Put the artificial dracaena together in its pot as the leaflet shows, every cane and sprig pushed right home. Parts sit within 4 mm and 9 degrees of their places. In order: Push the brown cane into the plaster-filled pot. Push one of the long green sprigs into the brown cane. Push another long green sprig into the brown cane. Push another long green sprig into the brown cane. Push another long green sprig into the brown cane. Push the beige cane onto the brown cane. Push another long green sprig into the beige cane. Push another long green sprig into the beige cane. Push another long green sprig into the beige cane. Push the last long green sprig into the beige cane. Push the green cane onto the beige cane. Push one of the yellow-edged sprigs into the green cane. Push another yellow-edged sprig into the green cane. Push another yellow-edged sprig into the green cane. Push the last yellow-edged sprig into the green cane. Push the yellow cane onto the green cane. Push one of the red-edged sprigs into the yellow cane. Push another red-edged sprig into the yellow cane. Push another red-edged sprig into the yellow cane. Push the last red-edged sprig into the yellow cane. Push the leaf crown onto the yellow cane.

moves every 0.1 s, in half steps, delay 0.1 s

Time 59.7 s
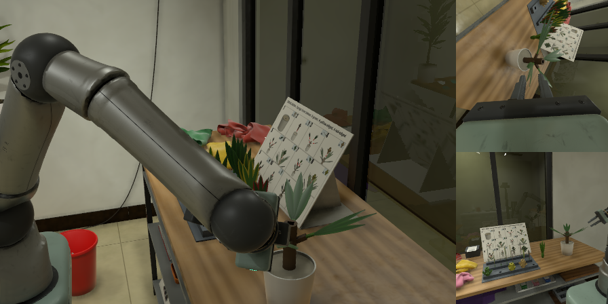C522 R514606428520560577517420558025e435533425

R437494574479500507521
R438500585479500507500
R444506591479500505500
R449512593479500505500
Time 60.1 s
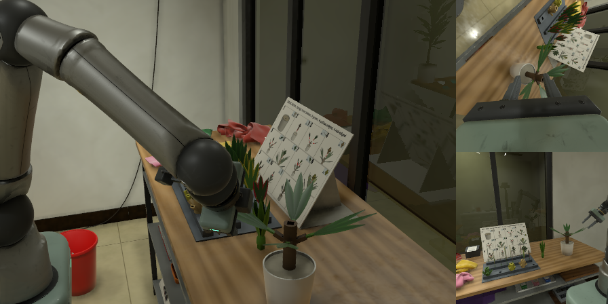C522 R500605444518572567521431569046e420522440

R455516596481500506500
R459518596482500505500
R464520596483500503500
R467522598483502503500
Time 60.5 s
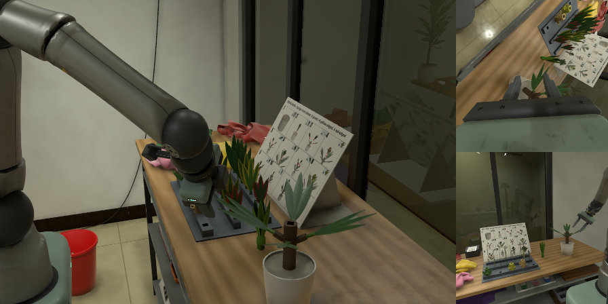C522 R491609466516582555524442578046e406517451

R471524599482502505500
R474526598485500504500
R478528598485500504500
R480530599485500504500
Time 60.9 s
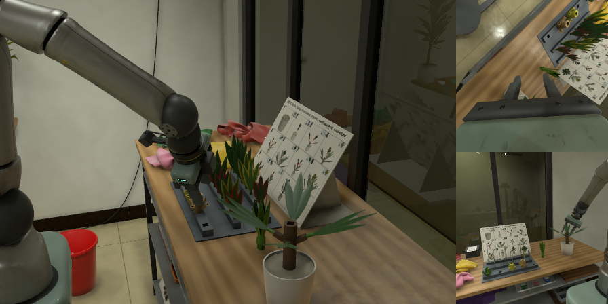C522 R484615488514589544526453585046e399516457

R482532600485500504500
R484534599485500504500
R487534598484500501500
R489536599486500502500
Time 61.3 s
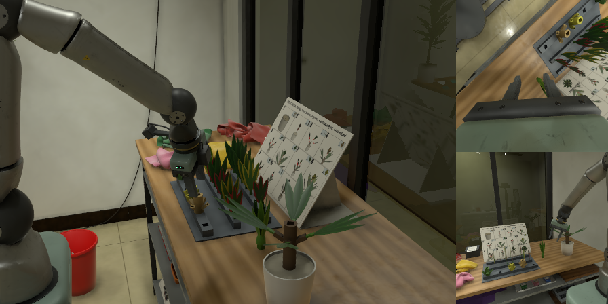C522 R480622510511594533527465590046e403517460

R491536600486500502500
R494540598485500504500
R494542598485500504500
R497544597485500504500
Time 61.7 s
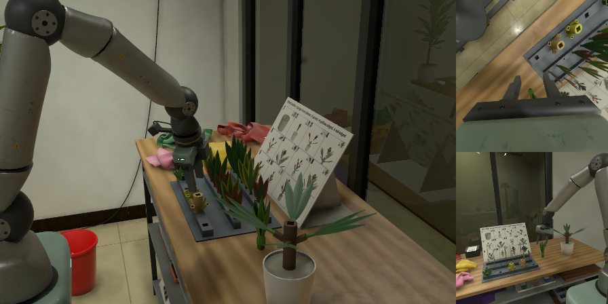C522 R478631532509597522527477593046e417520468

R498544595485500504500
R497548592484498505500
R496552585484496505500
R498550568486496506500
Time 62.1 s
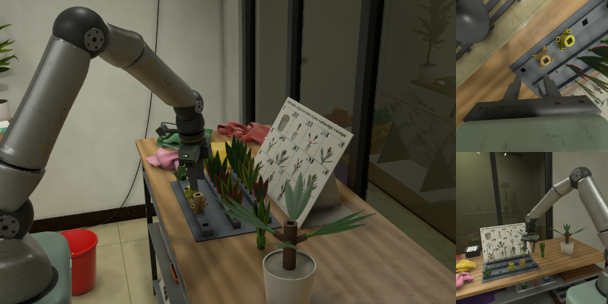C522 R477641553505599509526490596046e430529485

R495542551488496505500
R496532531491496505500
R496520516496498504500
R500510504499498502500
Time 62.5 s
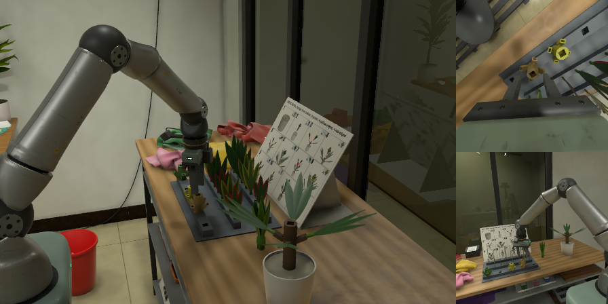C522 R476650562501600500524500597046e437539498

hold
R497500501500500500500
hold
R500500500
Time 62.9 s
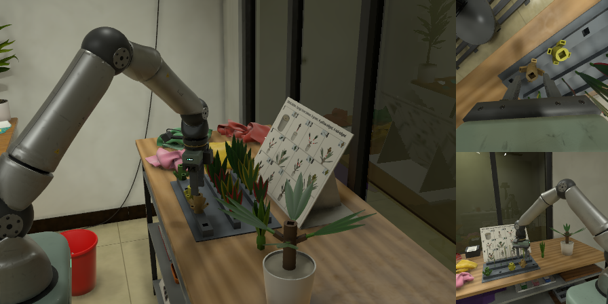C522 R476650563500600500523500597046e438540499

R501506498
R500516500
R500526500
R500532500
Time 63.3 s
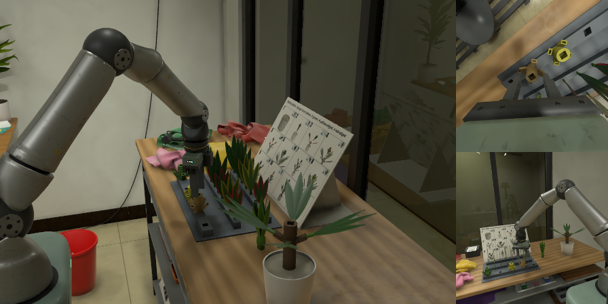C522 R476653563500600500523500597046e438541499

R500528500
R500520500
hold
hold
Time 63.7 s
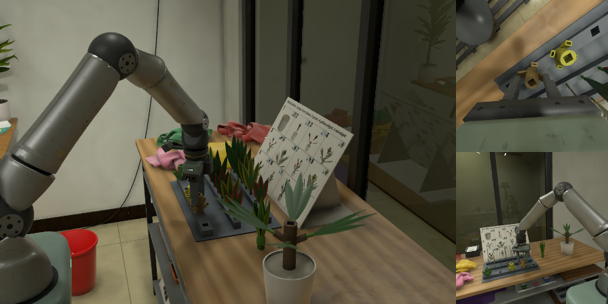C522 R476658563500600500523500597046e440543501

R500500500500500500460
R500500500500500500460
R502500501500500500465
hold
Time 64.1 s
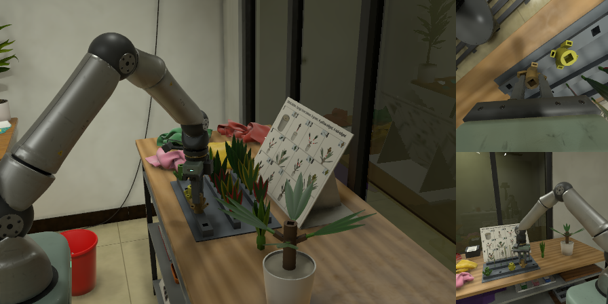C522 R476658563500600500523500597026e440543502

hold
hold
R500490500e502496492
R500478500e499490488
R501462498
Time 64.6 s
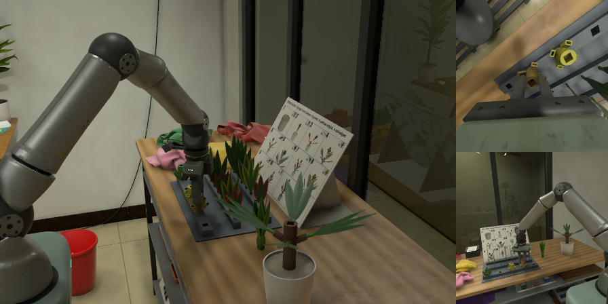C522 R477657563500600500523500597026e440543501

R503450495500502500500
R512444477500506500500
R523442458500508500500
R534444436500510500500
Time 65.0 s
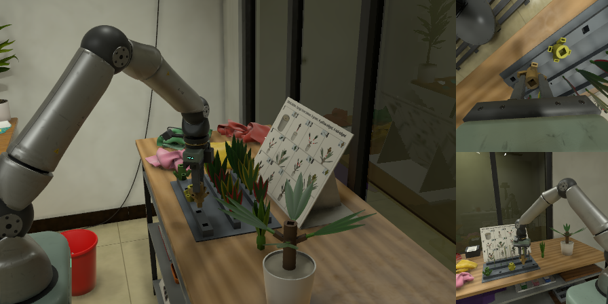C522 R478647561500600500525500597026e438538496

R542448425500514500500
R544452417500514500500
R544458417500514500500
R544460415499514502500
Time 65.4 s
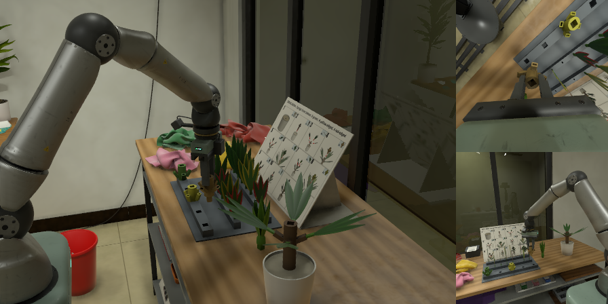C522 R486636545500600501534499594026e434532486

R545462413499514502500
R545462413498514499500
R544462415498512499500
R547462414500512500500
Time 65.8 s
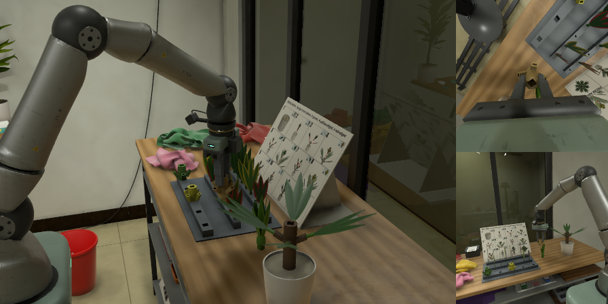C522 R496627526500600501544499590026e432528476

R548462412500514500500
R545464413500514500500
R546464416500512500500
R548464417500512500500e511502470
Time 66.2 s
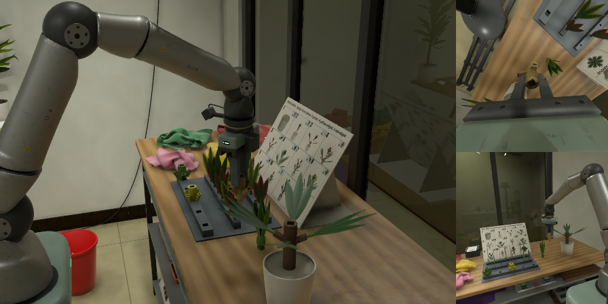C522 R507619507500600501553499585026e431526470

R549462415498514499500
R550464413498514499500
R549466415500512500500
R549468419500512500500
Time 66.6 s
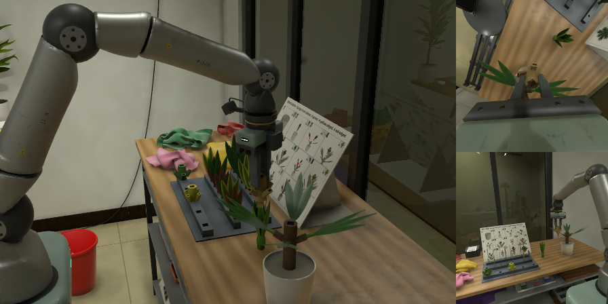C522 R517610488500600500561500579026e434527464

R547470423500512500500
R541480435500510500500
R534492450498508499500
R520504470498506499500
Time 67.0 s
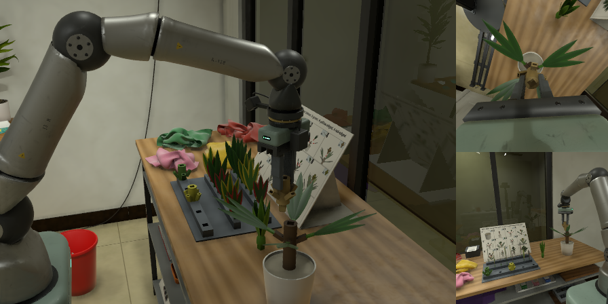C522 R528604471500600501568499573026e439530459

R509514487500504500500
R504516496
R503512499
hold
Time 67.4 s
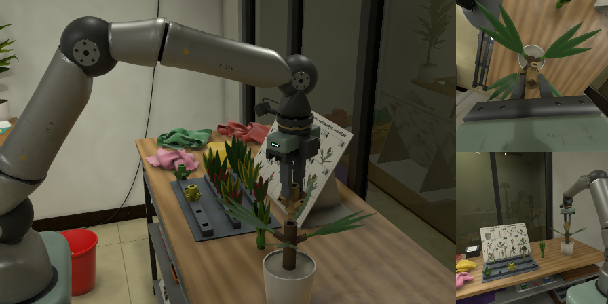C522 R531606467500600500570500571026e442531458

R497502501
hold
hold
hold
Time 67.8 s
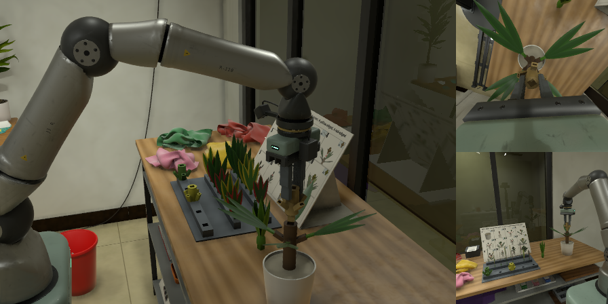C522 R530607467500600500570500571026e442531458

R499504502
R497508501
R497510501
R498508499
R500508500
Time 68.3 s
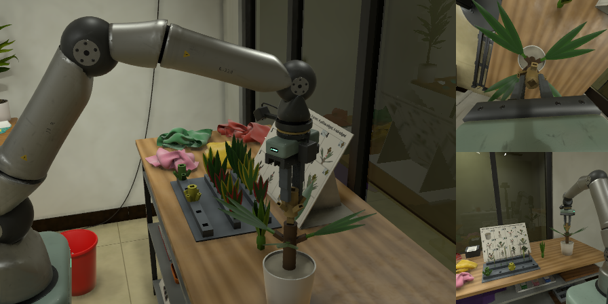C522 R530609467500600500570500571026e442531458

R500508500
R500510500
R500510500
R500508500
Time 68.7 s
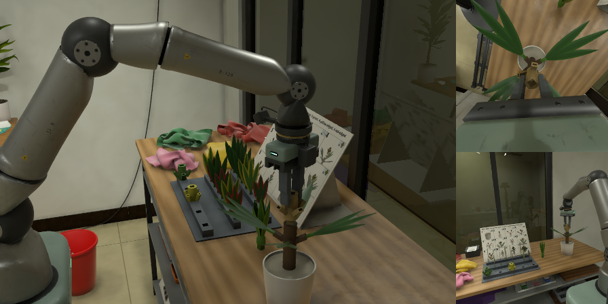C522 R530611467500600500570500571026e442531458

R500508500
R498510499
R498510499
R500508500
